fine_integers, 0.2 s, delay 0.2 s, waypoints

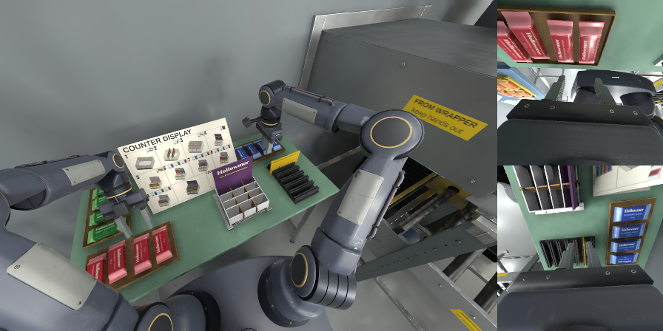R 507 -228 1073, 0 1 -100, 98 19 0, 22. L 335 262 997, -56 -11 -82, 15 -99 3, 57. Base. Camera 48 -22 1533, 63 -18 -75, -27 -96 0
50693,-22773,107333,-19900,-24244,-133,2224,33512,26169,99692,29238,2088,-9115,5661,0,0,0

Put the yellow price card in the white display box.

54076,-34650,100333,-19934,-24266,-106,2224,34658,31665,93292,28290,2629,-11674,5661,-9,6,-1
